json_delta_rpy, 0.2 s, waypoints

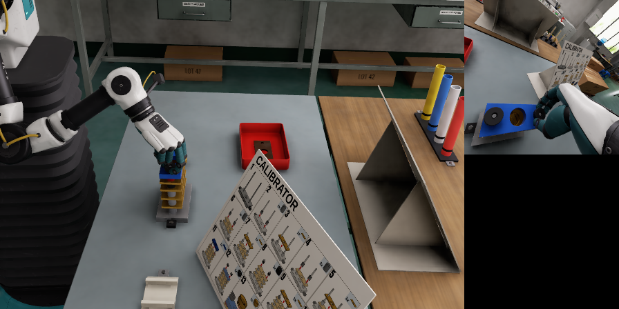R 446 -389 965, 1 1 -100, 82 -58 1, 17, tips 15 30 124, 22 63 126, 2 62 124, -10 43 56, -22 42 51. Base. Camera 498 -1347 1683, 8 81 -58, 100 -8 3

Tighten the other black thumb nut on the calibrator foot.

{"arm": {"position": {"x": -1.1, "y": -1.8, "z": -0.1}, "rotation": {"roll": -0.4, "pitch": 0.4, "yaw": -3.2}, "grip": 0.02, "thumb": {"thumb_x": 4.1, "thumb_y": 46.0, "thumb_z": -26.0}, "index": {"index_x": -2.4, "index_y": -26.9, "index_z": -12.5}, "middle": {"middle_x": 3.1, "middle_y": -22.1, "middle_z": -12.4}, "ring": {"ring_x": -0.2, "ring_y": -0.6, "ring_z": 0.6}, "little": {"little_x": 0.7, "little_y": -0.9, "little_z": 0.7}}, "base": {"forward": -0.3, "left": 0.0, "turn_left": -0.1}}
